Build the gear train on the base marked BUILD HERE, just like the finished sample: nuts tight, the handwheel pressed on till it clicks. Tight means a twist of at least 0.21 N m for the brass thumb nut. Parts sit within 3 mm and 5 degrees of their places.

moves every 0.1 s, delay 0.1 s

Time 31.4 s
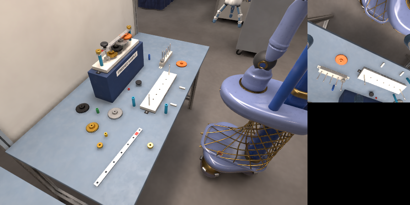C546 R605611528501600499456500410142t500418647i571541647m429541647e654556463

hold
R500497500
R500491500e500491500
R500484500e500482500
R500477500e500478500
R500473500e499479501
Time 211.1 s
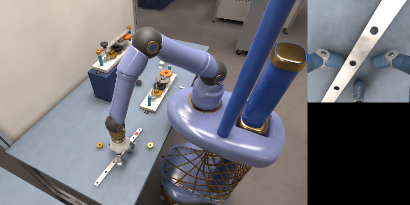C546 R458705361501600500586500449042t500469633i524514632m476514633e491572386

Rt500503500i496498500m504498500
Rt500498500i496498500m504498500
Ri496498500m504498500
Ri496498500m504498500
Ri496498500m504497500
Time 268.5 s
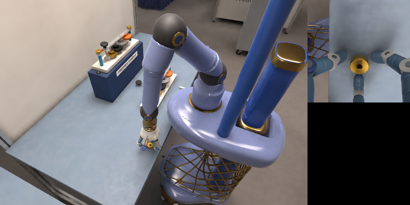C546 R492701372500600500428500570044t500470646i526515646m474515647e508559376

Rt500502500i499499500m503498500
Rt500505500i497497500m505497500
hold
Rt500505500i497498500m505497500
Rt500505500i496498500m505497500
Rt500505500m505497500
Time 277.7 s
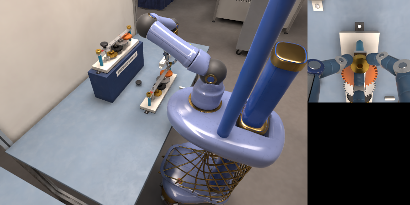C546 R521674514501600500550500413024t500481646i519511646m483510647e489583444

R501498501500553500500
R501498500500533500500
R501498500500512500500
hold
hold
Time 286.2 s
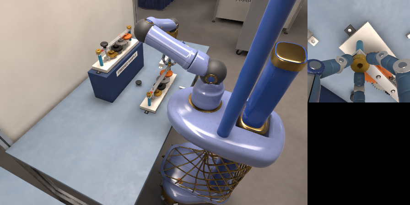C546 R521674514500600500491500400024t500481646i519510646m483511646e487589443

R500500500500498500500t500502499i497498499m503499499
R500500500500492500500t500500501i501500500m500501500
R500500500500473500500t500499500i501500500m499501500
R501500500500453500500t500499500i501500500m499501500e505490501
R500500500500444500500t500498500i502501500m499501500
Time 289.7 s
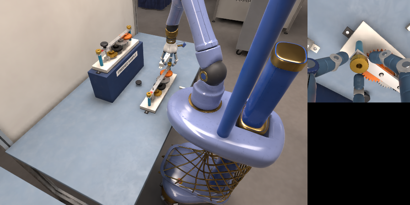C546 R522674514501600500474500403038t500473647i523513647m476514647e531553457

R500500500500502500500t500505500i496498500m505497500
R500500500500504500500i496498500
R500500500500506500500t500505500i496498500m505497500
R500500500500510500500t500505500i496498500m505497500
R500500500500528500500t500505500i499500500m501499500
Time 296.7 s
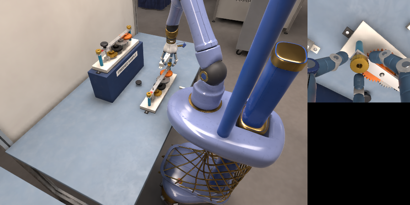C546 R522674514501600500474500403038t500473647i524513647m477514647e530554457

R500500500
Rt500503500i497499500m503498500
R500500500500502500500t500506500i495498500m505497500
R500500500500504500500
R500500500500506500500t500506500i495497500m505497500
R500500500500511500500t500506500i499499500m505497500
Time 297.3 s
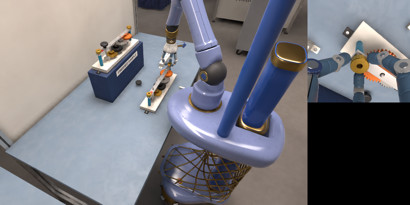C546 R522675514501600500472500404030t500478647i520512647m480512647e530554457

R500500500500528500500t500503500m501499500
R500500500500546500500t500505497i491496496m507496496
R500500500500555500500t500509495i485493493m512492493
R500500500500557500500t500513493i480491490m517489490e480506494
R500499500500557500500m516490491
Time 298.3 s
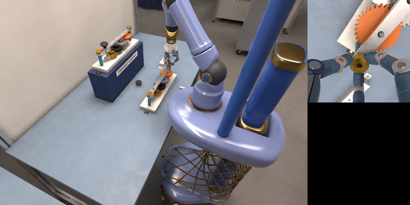C546 R523675513500600499408500540024t500481646i519509647m483509646e515559452

R500499501500557500500
R500499501500557500500e481512494
R499499501500557500500
R499500501500557500500i482494491m516493492
R500500501500557500500e483514494
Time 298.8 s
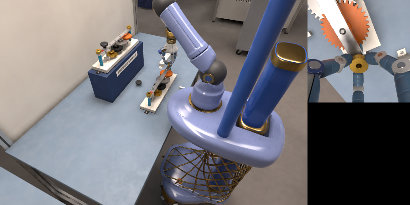C546 R522675512499600499492500600024t500480646i518509646m482509646e506565449

R500499501501557500500
R500499501501557499500
R500500501500557500500e485516496
R500500501500557500500
R500499501500558500500
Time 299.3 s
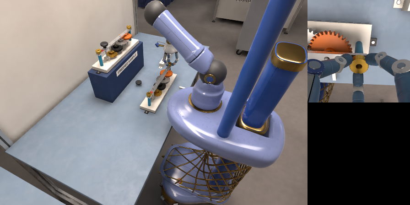C546 R521675512499600501584500555024t500481646i518510646m482509646e497573446

R501499501500558500500e488516497
R501499501500557500500i484491492m518493491
R501499501500557500500
R501499501500557500500e490516498
R501499501500557500500
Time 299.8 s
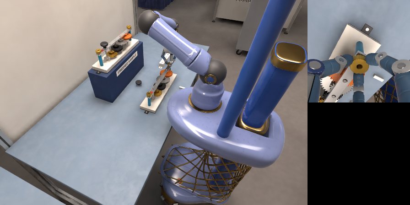C546 R521675513500600501588500452024t500481646i518510647m482510647e491581445

R501499500500558500500
R501499500500558500500e492515498
R501500500500553500500i482492491m517491491
R500499500500533500500
R500499500500512500500
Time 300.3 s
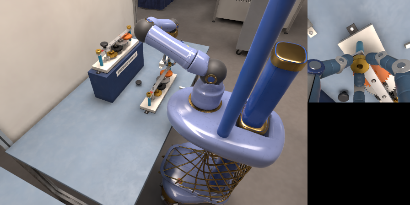C546 R522675514501600500502500400024t500482646i519510647m483511646e487589444

Rt500509496i484494493m515492493
hold
hold
Ri483494492
Rt500508497i486495494m512494494
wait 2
R500499499500498500500t500504498i493498497m506497497
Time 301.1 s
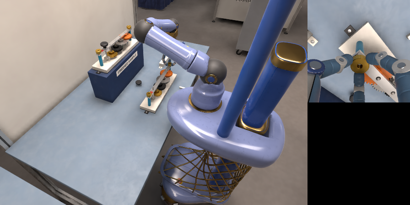C546 R522675514501600500492500400024t500481646i519510647m483511647e486589443

R500499499500493500500t500500499i499500500m501500500
R500499499500474500500t500499500i501500500m499501500e502495500
R500499500500453500500t500499500i501501500
R500500500500444500500t500498500i502501500m499502500
R500500500500443500500t500498500i502501500m498502500e507487501
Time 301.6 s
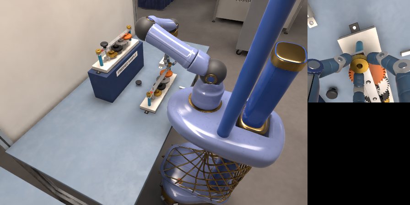C546 R521675514500600500540500408029t500479647i520512647m481511647e488587444

R500499500500442500500t500495500i504502500m495503500
R500499500500442500500i503501499m496502499e508486502
R501499500500443500500t500497500m498501500
R500500500500442500500t500498500
R500500500500442500500e511486503
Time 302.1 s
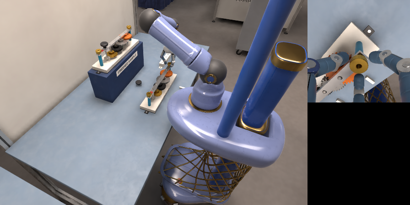C546 R521675513500600501600500492038t500474647i524513646m477514647e492579445

R500500500500442500500m500499500
R500500500500442500500
R500499500500442500500i499500500e514485504
R500499500500442500500
R500499500500442500500
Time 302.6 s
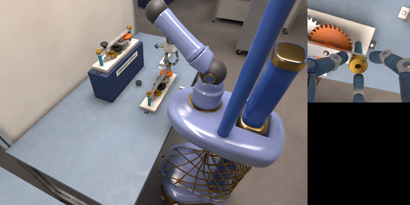C546 R521675513500600500553500585038t500473647i524513646m476513647e499570447

R500499500500443500500e516487505
R500500500500443500500
R500500500500443500500
R500499500500443500500e516490505
R500499500500442500500
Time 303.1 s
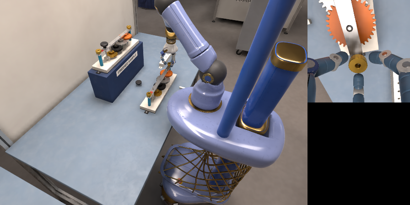C546 R522675513499600500450500586038t500473647i523513646m476513647e509563450

R500500500499442500500
R500500500500443500500
R500499500500443500500e516492505
R500499500500442500500
R500500500500442500500
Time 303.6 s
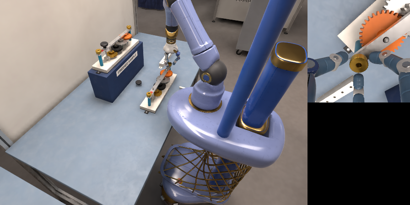C546 R522675513500600499400500495038t500473647i523513646m476513647e518558453

R501500500500443500500
R500499500500447500500e514495504
R500499500500467500500
R500500500500488500500
hold
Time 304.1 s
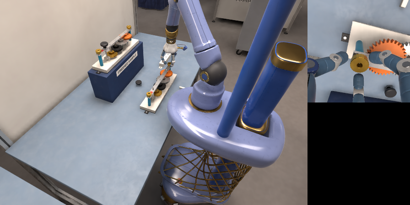C546 R522675514501600499437500422038t500473647i523513646m476513647e526555456

hold
R500500500500502500500t500503500i498499500m503499500
R500500500500504500500t500505500i496498500m505497500
R500500500500506500500t500505500
R500500499500510500500t500505500i496498500m505497500
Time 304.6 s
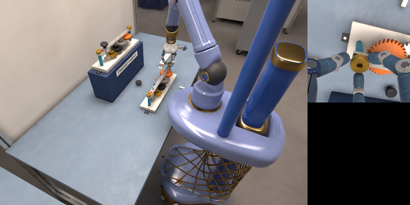C546 R522675514501600499434500425032t500476647i521512646m479512647e526555456

R500500499500529500500t500505500i500501500m505497500
R499500500500548500500t500505500i501501500m505497500
R499500500500556500500t500504498i494497498m506496497e481507494
R500500500500558500500t500509495i487492494m511492493
R500500499500559500500t500514493i483490492m515489490
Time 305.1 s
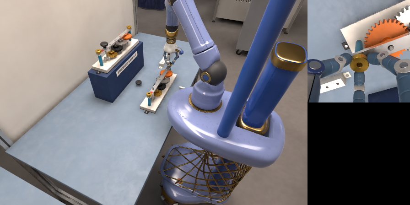C546 R522675514500600499401500488026t500479647i519511646m484510647e521557454

R500500500500558500500
R499500500500558500500i486491493e480511494
R499499500500558500500
R499499500500559500500t500513494m514491492
R499499500500558500500e481512494
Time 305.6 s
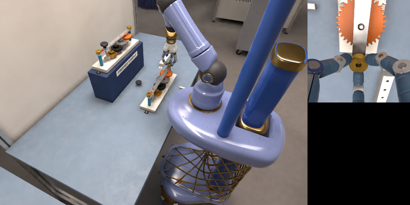C546 R522675513499600499444500583024t500479647i517510646m483509646e511562451

R499499500500558500500
R499499500500558500500
R499499500501559500500e482515494
R499500500501558500500t500514493i488492493m514489491
R499500500500558500500
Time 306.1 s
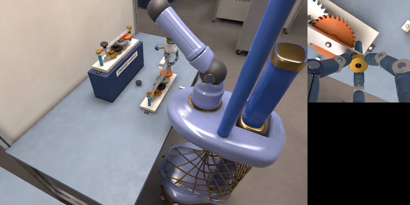C546 R522675512499600500548500588024t500479646i518509646m484511646e501569448

R499499501500557500500e486516496
R499499501500545500500t500513494i485495493m512484491
R499499501501532500500i484497494
R500499501500526500500i484499494m510480491
R499499500500524500500
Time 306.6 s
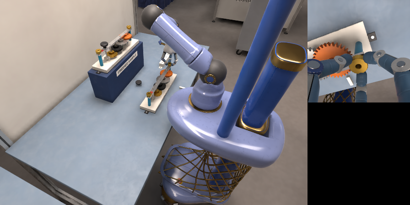C546 R521675513500600501597500524024t500480646i519506645m486515646e495575446

R499500500500518500500i485501495m509478491e494507498
R500500500500512500500t500513494i485502495
R499499500500510500500i485503495
R500500500500498500500
Ri484504495m509477491
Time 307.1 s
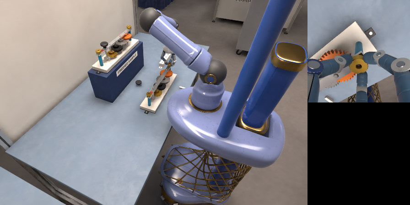C546 R521675513500600501600500499024t500480646i518506645m486515646e493578445

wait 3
Rt500508497i492499497m508486494
R499499500t500502499i498500499m502496499
Rt500499500i501500500m499500500
Rt500499500i501501500m498500500
Rt500498500i501501500m498500500
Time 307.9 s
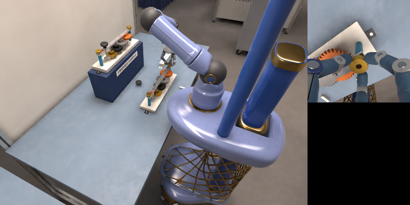C546 R521675513500600501600500504027t500479646i519508646m484517647e493578445

Rt500497500i502502500m498500500
Rt500493500i505504500m492501500
Ri505505500m490500499
R501499500t500499500i501503500m496497499
R501493500t500495501i504504501m495500500
R500486499t500492500i507505500m494502500
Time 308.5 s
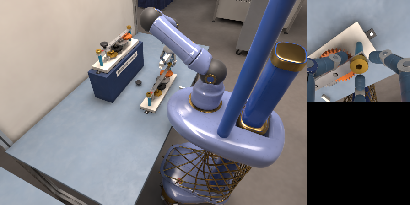C546 R521675513500600501600500504040t500472646i524513646m475516646e493577445

R497482498t500492500i507504500
R493483497500498500500i505503500
R486491495500492500500
R480500493500485500500m499500500e495499489
R477506492500479500500
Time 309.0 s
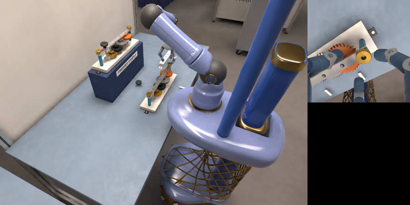C546 R518667512500600501600500509055t500464646i531518646m470518646e494573441

R477509492500475500500
R478510492500472500500
R479510493500469500500
R478510492500467500500e498500495
R478511492500466500500
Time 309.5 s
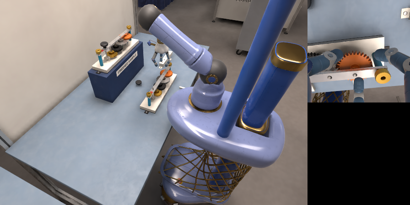C546 R506672507500600501584500554055t500464646i531518646m469518646e492572436

R478511492500465500500
R478511492499464500500
R478511492500463501500
R479511492500463501500e500500498
R479511492500464500500
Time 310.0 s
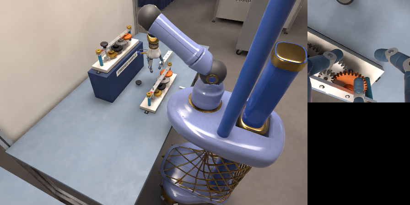C546 R494678502500600500531500595055t500464646i531518646m469518646e492571435

R478511492500464500500
R478511492500465500500
R479511492500466500500
R479511492500468501500
R479511493500471501500e496505501
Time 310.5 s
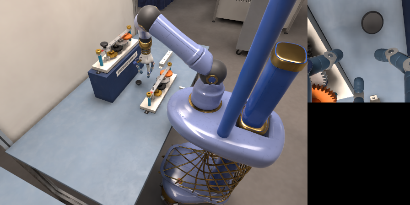C546 R483684498500600500465500594055t500464646i531518646m469518646e492572434

R478511493500473500500
R478512492500476500500
R482510493500482500500
R486507495500487500500
R492504497500493501500
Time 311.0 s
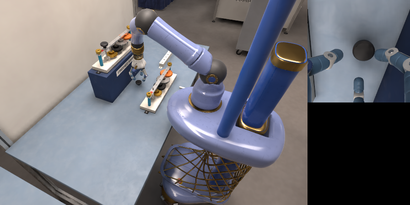C546 R472691494500600500426500568055t500464646i531518646m469518646e489576435

hold
R500500500
hold
hold
hold
R501507499
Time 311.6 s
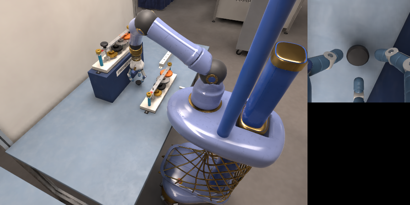C546 R470692493499600500422500563055t500464646i531518646m469518646e489576435

R501515499
R501516499
R500513500
R500507500500500500500
R500502500
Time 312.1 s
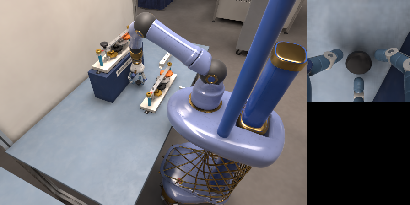C546 R470698493499600500422500563055t500464646i531518646m469518646e488580437

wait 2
Rt500502500i498499500m502499500
Rt500504500i496498500m504498500
Rt500504500
Rt500504500i496498500m504498500
Rt500504500i496498500m504498500
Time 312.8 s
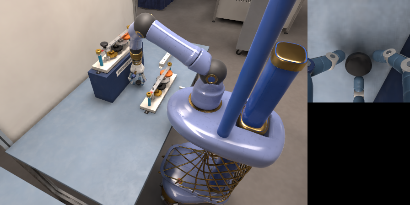C546 R470699493499600500422500563048t500468646i528516646m473516646e488580437

Rt500504500i496498500m504498500
Rt500504500i496498500m504498500
Rt500504500i496498500m504498500
Rt500501500i500499500m500499500
Rt500505498i493495497m507495497
Rt500511495i486491493m514491493
Rt500515494i481489491m519489491
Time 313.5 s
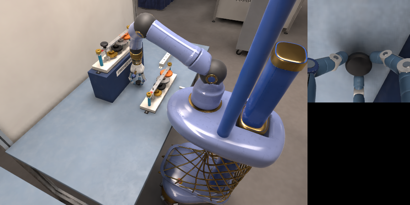C546 R470698493499600500422500563039t500473647i524514647m476514647e488580437

hold
R500498500
R501491499
R503482497
R508473487e507478483
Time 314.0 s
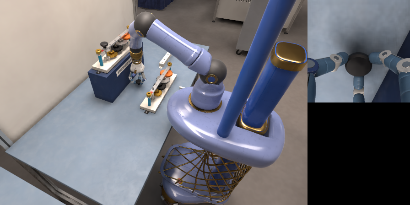C546 R470696493499600500422500563036t500474646i522513646m478513646e488579436

R514467476
R519465467
R523466463
R524467460
R524468458
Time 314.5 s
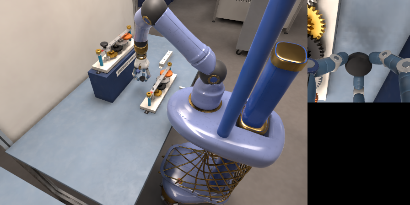C546 R480679478498600500422499563036t500474646i522513646m478513646e497562424

R524469458
R524470459e537471467
R522475461e538476471
R519483466
R513496477
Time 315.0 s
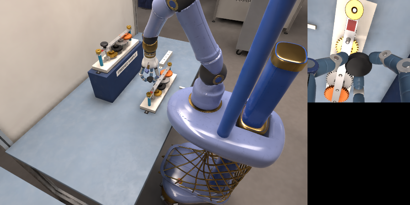C546 R492663456498600500422499563036t500474646i523513646m478513646e517544407

R507505487
R503506494
hold
R500500500499500499500
hold
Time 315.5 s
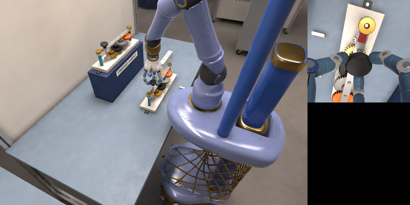C546 R495664451499600500422500563036t500474646i523513646m478513646e523541405

hold
R501506500
R500513500501500500500
R500514501
R500510500
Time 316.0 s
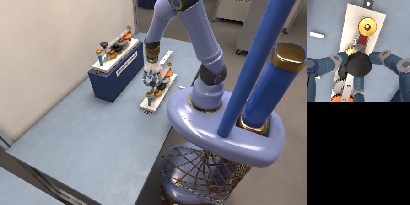C546 R495668451500600500422500563036t500474646i523513646m478513646e519543405

R501505500
R500502500
hold
hold
R500502500
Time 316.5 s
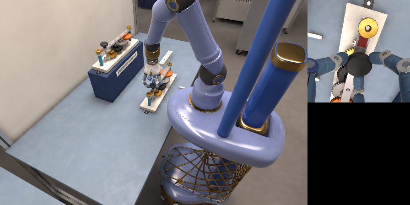C546 R495670451500600500422500563036t500474646i522513646m478513646e517544406

R500504501
R500506501
R501505500
R501503500
hold
